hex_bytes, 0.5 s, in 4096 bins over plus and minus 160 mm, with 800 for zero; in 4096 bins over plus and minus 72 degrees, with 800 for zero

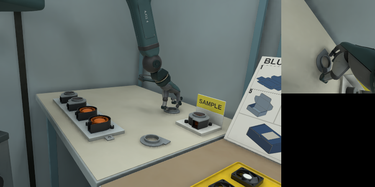R 154 275 838, 12 99 -12, 80 -2 60, 32, tips 16 15 108, 15 80 110, 6 44 70. Base. Camera 286, 1 24 97, 100 -5 0

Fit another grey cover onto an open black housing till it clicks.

7F78057C67FD7F97F8A4C7F67E381980181B8198007FE823800800800
